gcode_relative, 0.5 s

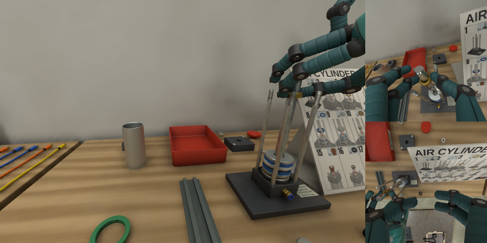R 442 -379 304, 0 0 -100, 0 -100 0, 29, tips 0 -24 129, 12 22 130, -12 22 130. L 414 -246 223, 83 12 -55, -7 -95 -31, 27, tips 0 16 144, 12 -37 147, -12 -19 149. Base. Head -9 17. Camera 200 -14 240, 94 -14 -30, -15 -99 0

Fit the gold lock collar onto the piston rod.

T2 G91 G1 X0.3 Y0.0 Z-52.1 A0.0 B0.0 C0.0 S12.9
